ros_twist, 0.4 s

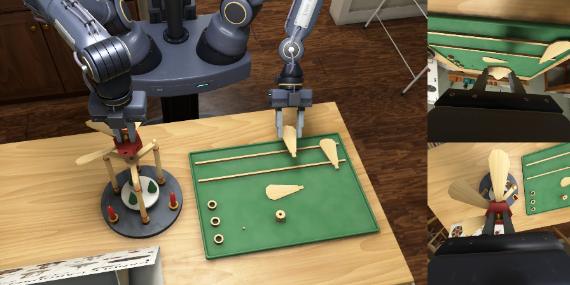R 559 -164 297, 1 0 -100, 16 99 0, 17. L 471 259 107, 70 -11 -71, 8 99 -8, 45. Base. Camera 1182 -77 1082, -59 10 -80, 16 99 1

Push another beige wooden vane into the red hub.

right_twist: {linear: {x: 0.001, y: 0.000, z: 0.000}, angular: {x: 0.00, y: 0.00, z: 0.59}}
right_gripper: {position: 0.000}
left_twist: {linear: {x: -0.021, y: -0.144, z: 0.106}, angular: {x: -0.20, y: 0.02, z: -0.19}}
left_gripper: {position: 0.035}
cmd_vel: {linear: {x: 0.000, y: 0.000}, angular: {z: 0.000}}
